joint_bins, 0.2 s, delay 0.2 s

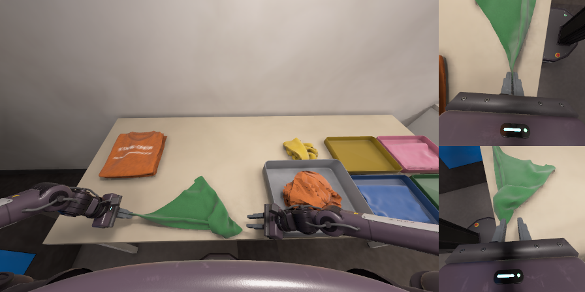R joints 43 72 -101 115 -11 7 -147, 301 -125 81, 14 73 -67, 98 -20 0, 24. L joints 24 89 -66 105 -39 7 14, 325 375 79, 9 -34 -94, -100 -5 -8, 2. Torso joints 850. Base. Head 0 50. Camera 131 -1 761, 64 0 -77, 0 -100 0

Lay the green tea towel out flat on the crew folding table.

128 128 128 128 128 128 128 56 128 126 129 131 127 124 131 0 128 128 134 128 128 128
